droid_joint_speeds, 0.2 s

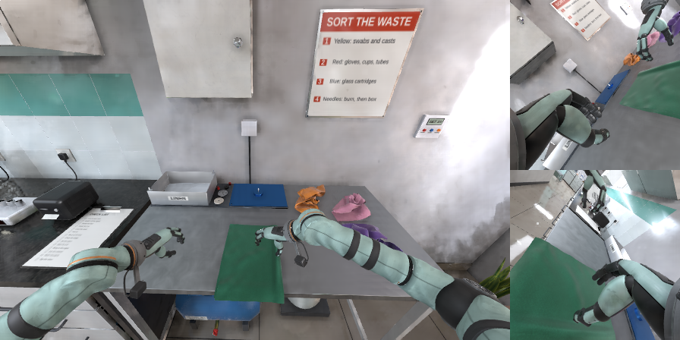R joints 50 41 -51 103 79 -60 14, 473 -30 95, 10 13 -99, 45 88 16, 59, tips 13 4 105, 18 75 105, 3 76 105. L joints 5 57 -9 132 53 -58 41, 432 248 147, 38 -16 -91, -84 35 -41, 22, tips 13 -22 104, 18 -56 105, 3 -57 105. Torso joints 335. Base. Head 2 27. Camera 108 3 601, 87 2 -50, 3 -100 0

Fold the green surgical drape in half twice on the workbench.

[-0.43, 0.17, 0.13, 0.60, -0.86, 0.00, 0.93, 0.34, -0.001, 0.008, 0.001, 0.000, -0.013, 0.000, 0.002, -0.018, 0.001, -0.03, -0.30, -0.21, 0.02, -0.39, -0.04, 0.01, 0.73, 0.000, 0.000, 0.000, 0.000, 0.000, 0.000, 0.000, 0.000, 0.000, 0.000, 0.000, 0.000, 0.00, 0.00, 0.00]
